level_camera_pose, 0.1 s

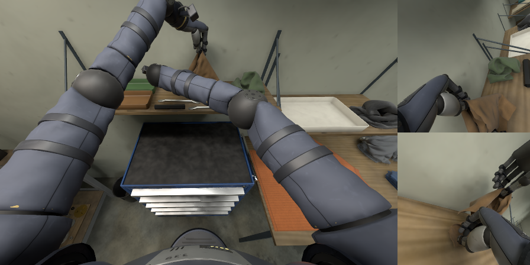R -47 341 582, 24 91 33, 53 -40 74, 3, tips 15 38 124, 21 56 125, 4 56 125, -13 57 122, -28 58 110. L 14 196 617, 18 97 18, -69 25 -67, 0, tips 14 -41 125, 22 -52 126, 4 -51 126, -13 -47 121, -28 -49 109. Base. Head 0 49. Camera 1646, 0 75 66, 100 0 0
R488585396524591533553460574003t500500500i500500500m500500500r500500500l500500500 L504549404518597518431525433000t500500500i500500500m500500500r500500500l500500500 B500500500 E500500

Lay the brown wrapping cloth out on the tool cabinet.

R488586396524591533553460574003m500499500 Lt504475489i498515494m500507496r500499500
